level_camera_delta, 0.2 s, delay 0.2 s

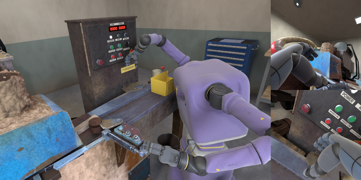R -40 338 1144, -9 99 -10, -72 0 69, 66, tips 17 -1 106, 26 81 107, 7 81 107. L 39 502 529, -78 14 61, 55 63 55, 61, tips 17 -2 105, 26 -79 106, 7 -79 106. Camera 1496, -2 42 91, 100 5 0

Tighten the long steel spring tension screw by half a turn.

R499500499500500500501 L499566496523503500499t500500500i500499500m500499500
